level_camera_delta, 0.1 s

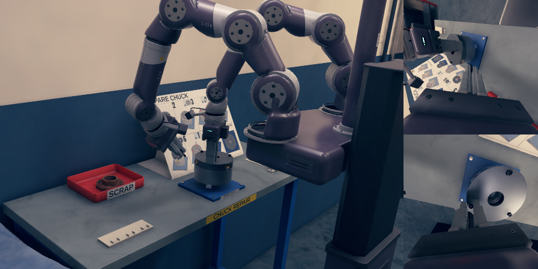R 67 492 1293, 0 100 0, 28 0 96, 17. L -36 444 1217, 47 71 53, -47 71 -53, 4. Base. Camera 616, 2 30 95, 100 -7 0

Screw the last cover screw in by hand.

R500500500500500500500 L500500500500500500496
